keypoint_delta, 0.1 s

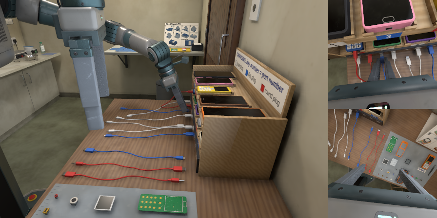R -124 163 346, 0 100 0, 18 0 -98, 128. L 88 382 768, 41 91 -3, -8 0 -100, 15. Camera 416, 0 45 89, 100 0 0

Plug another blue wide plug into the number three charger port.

R500500500500500500500500500 L502500500501500516499500486
